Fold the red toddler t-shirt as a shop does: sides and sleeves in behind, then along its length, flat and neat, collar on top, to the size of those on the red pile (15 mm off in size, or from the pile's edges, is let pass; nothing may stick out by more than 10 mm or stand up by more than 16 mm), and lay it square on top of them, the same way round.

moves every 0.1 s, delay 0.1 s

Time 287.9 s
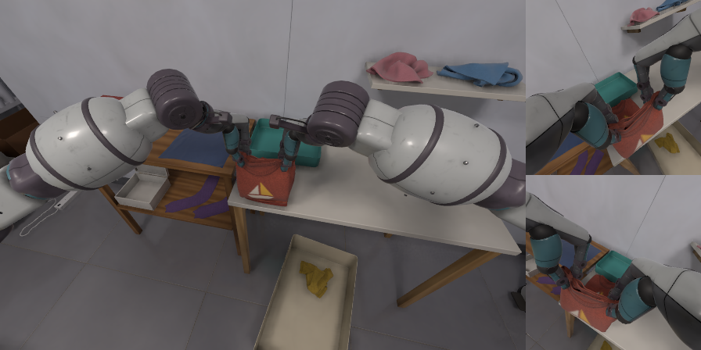C546 R514601358478598501504499600002t521542654i530564655m506566655e630576287 L485602364521597492463500407001t521459654i531438655m506438655e366584293 E506546

hold
hold
hold
hold
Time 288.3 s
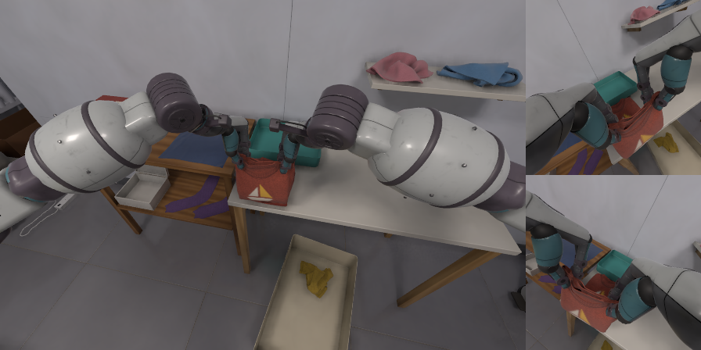C546 R513602357478598501502500600002t521542654i530564655m506566655e630577286 L485603363521597492463500407001t521459654i531438655m506438655e365584293 E506546

hold
hold
hold
hold
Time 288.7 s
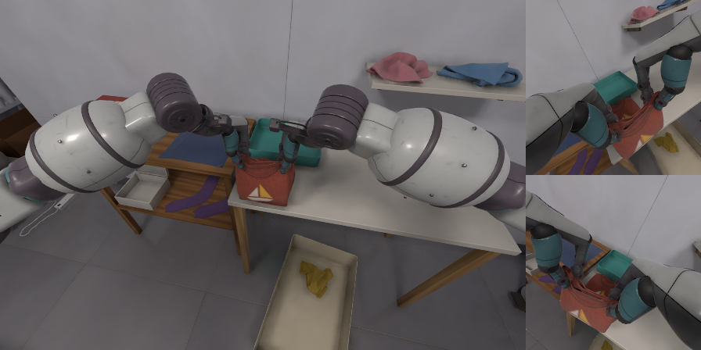C546 R513602357478598501502500600002t521542654i530564655m506566655e630577286 L485603363521597492463500407001t521459654i531438655m506438655e365584293 E506546

R500503502498500501500 L499503502498500501500
R499507504496500501500 L499505504496500501500
R499508507495500501500 L499506506495500501500
R499508509495500501500 L499506508495500501500
